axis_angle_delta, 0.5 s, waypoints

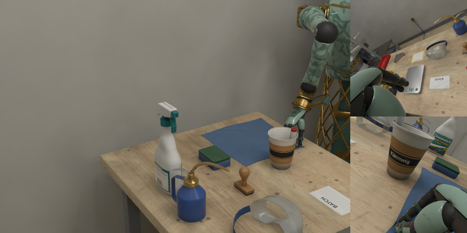R 365 -181 913, 27 26 -93, 68 -73 0, 0, tips 14 33 105, 15 44 106, 6 37 57. L 378 -36 1297, 0 0 -100, -100 0 0, 81, tips 13 10 103, 18 -89 104, 3 -89 105. Camera 1943 -129 1739, -87 -26 -42, -27 96 -3

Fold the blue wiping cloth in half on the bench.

right position: -0.9 -1.7 4.4; rotation: 0.87 0.07 0.49 11.7; thumb: 0.1 2.0 -0.8; index: 0.2 -2.0 -0.9; middle: 0.0 0.0 -0.4
left position: 0.1 0.0 0.0; rotation: 0.79 0.60 -0.13 0.1
